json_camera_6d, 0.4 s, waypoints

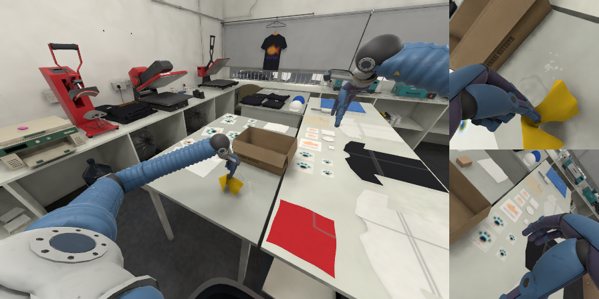R 437 -123 587, 1 84 54, 49 -48 73, 116, tips 15 -27 139, 23 111 142, 6 111 142, -11 112 137. L 31 140 788, -8 90 43, -57 31 -76, 0, tips 17 -37 144, 15 -50 144, 6 -36 68, -9 -36 58. Camera 648, -1 -84 -54
{"right": {"position": [0.437, -0.123, 0.587], "rotation": [-0.872, -0.257, 0.416, 0.489, -0.476, 0.731], "gripper": 0.116, "thumb": [0.015, -0.027, 0.139], "index": [0.023, 0.111, 0.142], "middle": [0.006, 0.111, 0.142], "ring": [-0.011, 0.112, 0.137]}, "left": {"position": [0.031, 0.140, 0.788], "rotation": [0.815, 0.311, -0.490, -0.574, 0.310, -0.758], "gripper": 0.000, "thumb": [0.017, -0.037, 0.144], "index": [0.015, -0.050, 0.144], "middle": [0.006, -0.036, 0.068], "ring": [-0.009, -0.036, 0.058]}}

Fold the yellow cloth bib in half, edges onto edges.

{"right": {"position": [0.437, -0.123, 0.586], "rotation": [-0.872, -0.258, 0.415, 0.489, -0.476, 0.731], "gripper": 0.116, "thumb": [0.015, -0.027, 0.139], "index": [0.023, 0.111, 0.142], "middle": [0.006, 0.111, 0.142], "ring": [-0.011, 0.111, 0.137]}, "left": {"position": [0.031, 0.139, 0.789], "rotation": [0.815, 0.312, -0.488, -0.573, 0.309, -0.759], "gripper": 0.000, "thumb": [0.018, -0.069, 0.137], "index": [0.021, -0.017, 0.125], "middle": [0.007, -0.036, 0.066], "ring": [-0.009, -0.036, 0.058]}}
